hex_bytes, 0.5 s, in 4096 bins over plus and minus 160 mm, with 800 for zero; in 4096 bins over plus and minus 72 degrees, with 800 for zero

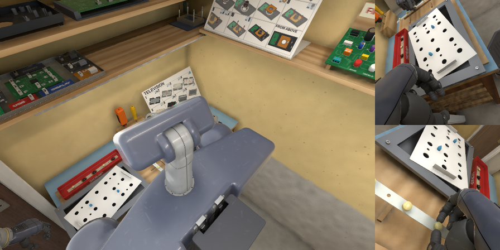R -253 963 685, 0 100 0, -69 0 -72, 4, tips 18 33 106, 18 60 107, 7 44 67, -10 41 59, -21 40 54. L -567 868 224, -4 99 -11, -51 -11 -85, 23, tips 15 -28 125, 24 -66 125, 6 -66 125, -10 -40 66, -21 -39 59. Base. Camera 1828, 0 72 69, 100 1 0

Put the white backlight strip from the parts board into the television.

7F980670B800800800FC4800800800800800800800800800800800800800800800800800800800800800C1D800800800800800800800800800800800800800800800800800800
